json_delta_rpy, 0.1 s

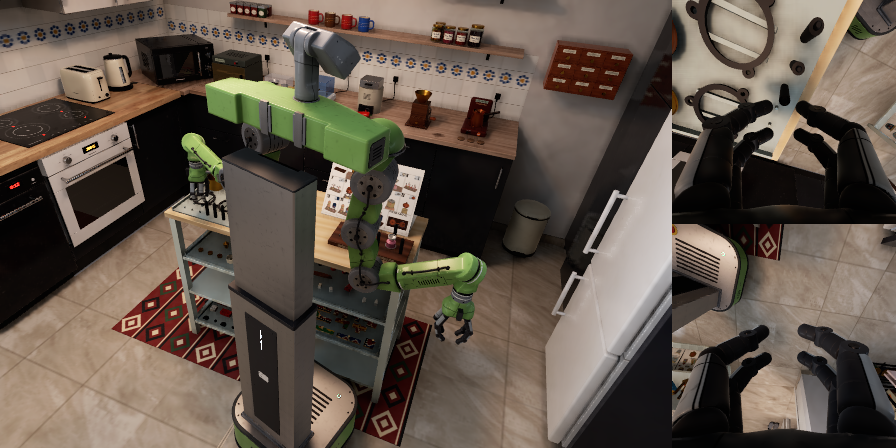R 151 -499 92, -9 -4 -100, 43 -90 0, 31, tips 18 -24 147, 18 23 146, -18 24 147, -18 -24 146. L 164 692 106, 0 0 -100, -82 -58 0, 25, tips 19 20 146, 18 -20 146, -18 -20 146, -18 20 146. Base. Camera -802 -678 1109, 68 46 -58, 59 -81 6

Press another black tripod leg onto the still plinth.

{"right": {"grip": 0.24}, "left": {"position": {"x": 0.5, "y": -0.5, "z": -9.7}}}
